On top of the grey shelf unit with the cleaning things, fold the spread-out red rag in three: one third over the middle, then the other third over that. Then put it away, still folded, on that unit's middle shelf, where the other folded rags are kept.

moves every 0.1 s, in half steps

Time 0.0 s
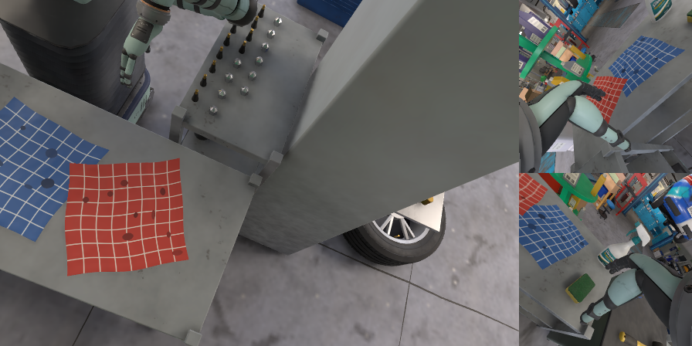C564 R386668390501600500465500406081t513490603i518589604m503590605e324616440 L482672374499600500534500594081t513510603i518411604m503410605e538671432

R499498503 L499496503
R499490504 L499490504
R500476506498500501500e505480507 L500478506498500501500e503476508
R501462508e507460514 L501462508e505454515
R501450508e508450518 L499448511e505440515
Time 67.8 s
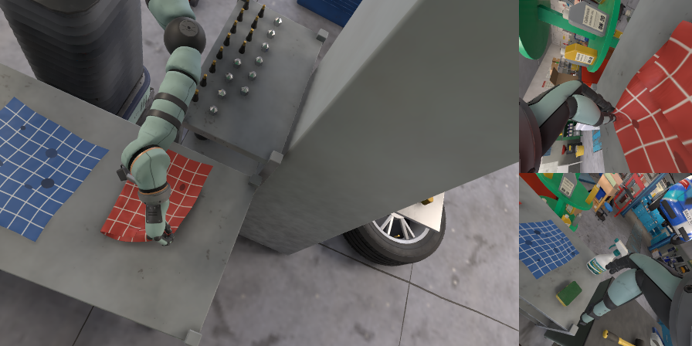C564 R386640390501600501465501406081t513490603i518589604m503590605e329586449 L505707290543590490506509599000t511467605i519458606m503458606e506660389

L458454514492498477500t502490497
L446464516492500477500
L440476516492500475500
L438490517492500475500
L439506519492500477500
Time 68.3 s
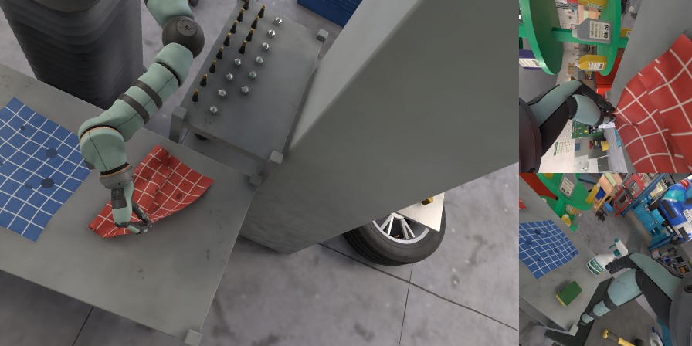C564 R386640390501600501465501406081t513490603i518589604m503590605e329586449 L492700293562577483508515599000t511467605i519458606m503458606e504660388

L441518518493500479500
L446524516493500481500
L454526514494500483500
L462528513495500487500e467522490
L466528512497500491500
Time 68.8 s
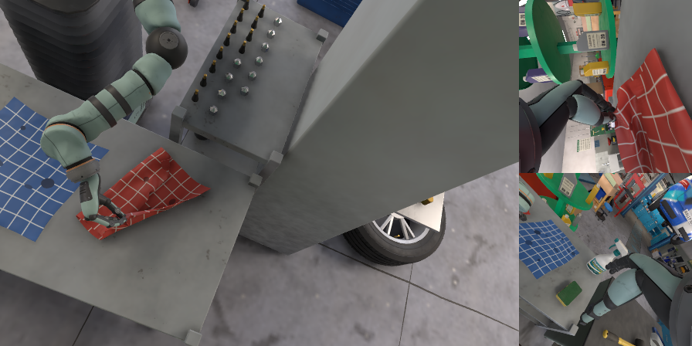C564 R386640390501600501465501406081t513490603i518589604m503590605e329586449 L479706297574564479511519597000t511467605i519458606m503458606e496667386

L472530510497500492500
L478530510497500492500
L487518506
hold
hold
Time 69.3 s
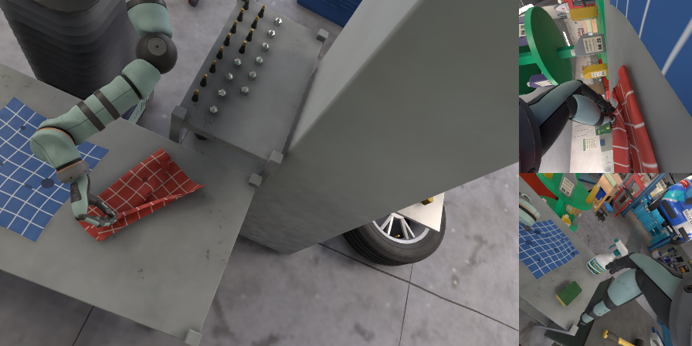C564 R386640390501600501465501406081t513490603i518589604m503590605e329586449 L474713298577560478512520597000t511467605i519458606m503458606e491672385

hold
L513472513495500485500
L526452521488500470500
L526452527486500467500
L519462530488500466500t502488497i498507498m500504498
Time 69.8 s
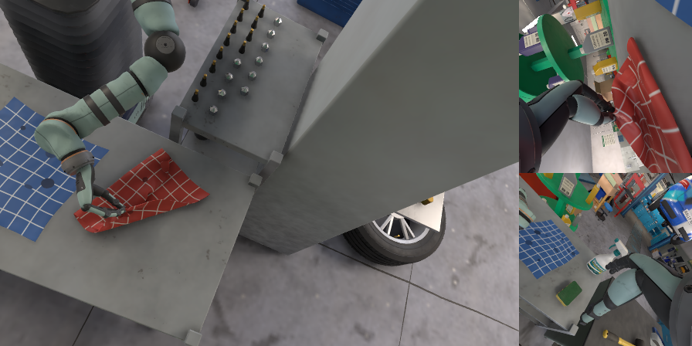C564 R386640390501600501465501406081t513490603i518589604m503590605e329586449 L479704302587542474517525595000t511467605i519458606m503459606e496671387

L512474530489498468500t502487496i498508497m500505498
L506486530490496476500t502486495e503508503
L493496534497494491500t503485495i499510496m501506497
L481500538501492502500t502489496i500508497m501505497
L468508543503490508500t502490497i500506498m501504498
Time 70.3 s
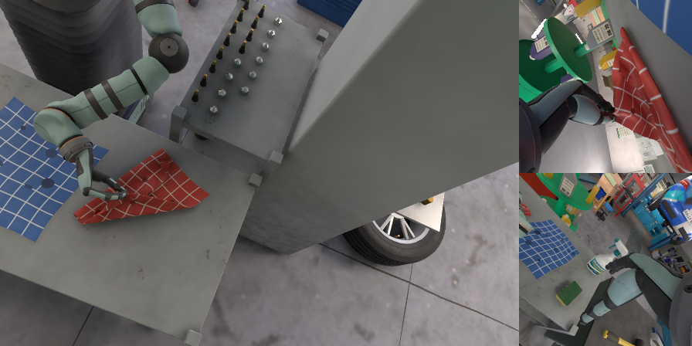C564 R386640390501600501465501406081t513490603i518589604m503590605e329586449 L478703311592531476515527595000t511467605i519458606m503459606e498674389

L461514545503488509500
L472508529
L489500512
hold
hold
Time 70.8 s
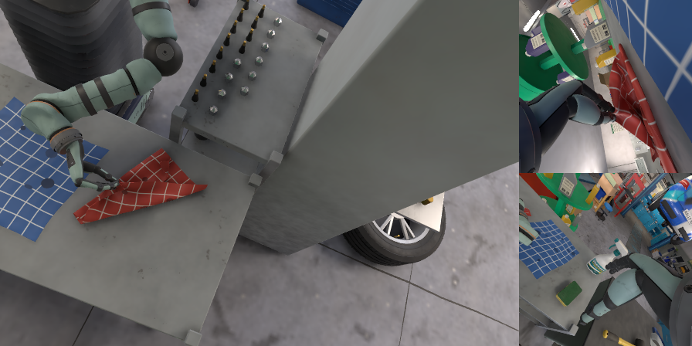C564 R386640390501600501465501406081t513490603i518589604m503590605e329586449 L474705316592534481510526596000t512467605i519458606m503459606e495679390

hold
hold
hold
hold
hold
L484498491501498502500
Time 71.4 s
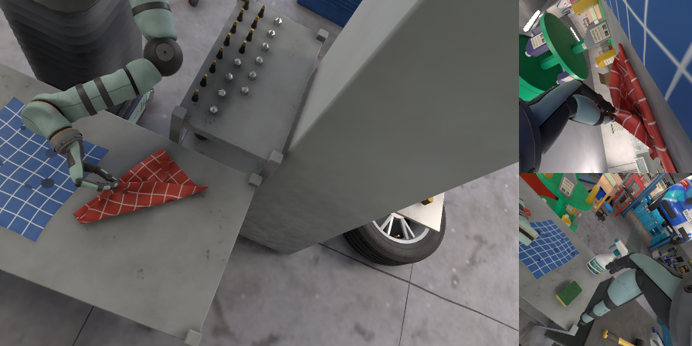C564 R386640390501600501465501406081t513490603i518589604m503590605e329586449 L474705316592534481510526596000t512467605i519458606m503459606e495679390

L469498479502498506500
L466496476501498508500
L468498475501498508500e458488483
L470502474503500509500
L474502473502500512500
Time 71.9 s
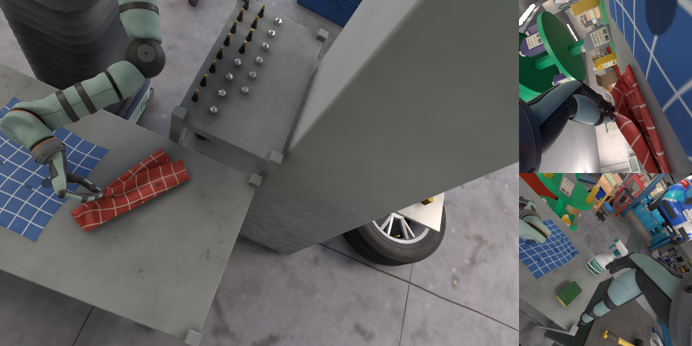C564 R386640390501600501465501406081t513490603i518589604m503590605e329586449 L465706308590541483507525597000t512467605i519458606m503459606e484678385

L476508472503500514500t502488496i498507497
L476508474502502512500t502487496i498508497m501505498
L485504486501502508500t502486495i498509496m501505497
Lt502487496i499508497
Lt502490497i500506498m500504498
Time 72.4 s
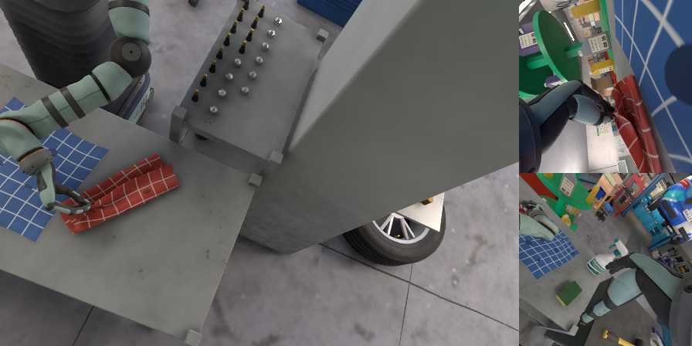C564 R386640390501600501465501406081t513490603i518589604m503590605e329586449 L460708303586548484505524597000t511467605i517457606m504459606e477676383

hold
hold
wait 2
Lt501492498i499504499m500502499
Lt501501499i499496500m500494499
L498496505t501510499i500487501m500486499
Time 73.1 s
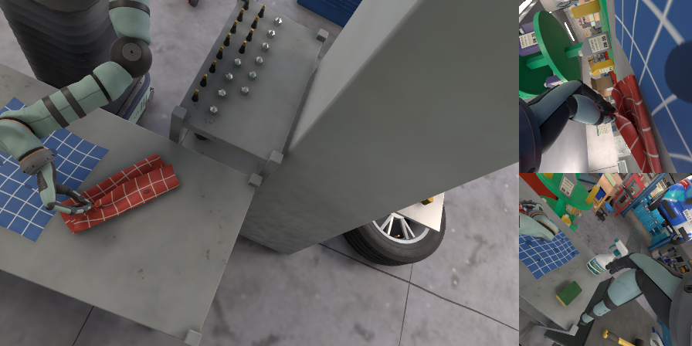C564 R386640390501600501465501406081t513490603i518589604m503590605e329586449 L461708303586549484505524597000t512468605i518457606m503457606e478676383

L496496508t501513499i500484500m500482501
L494494508i499485499m501488500
L491492511i499492499
L487488517m500499499
L482484521
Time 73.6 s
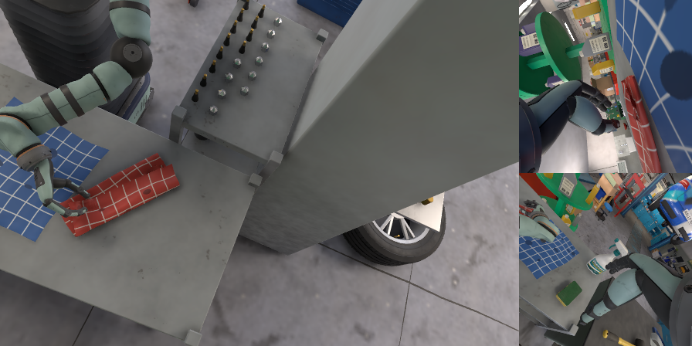C564 R386640390501600501465501406081t513490603i518589604m503590605e329586449 L459707305586549484505524597026t513480604i517441606m504442605e478677384

L474476530
L471470533501500502500
L486468522506504513500e514492497
L506468506511506526500
L519470500513508531500
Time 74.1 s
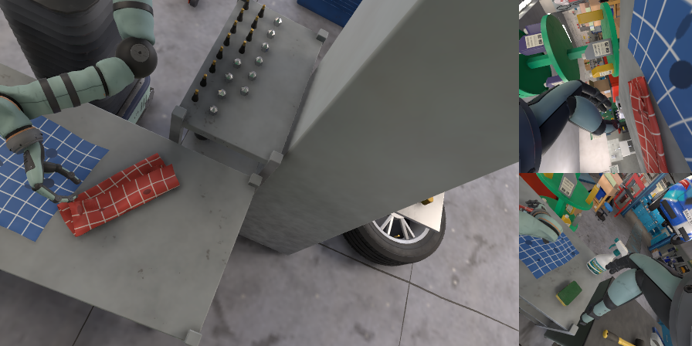C564 R386640390501600501465501406081t513490603i518589604m503590605e329586449 L455701310580558484506520598027t513480604i517441606m503441605e482677384

L523472500512508534500
L522476501512508534500
L520480504514508533500
L522480503514508533500
L523484505512510534500e546476512
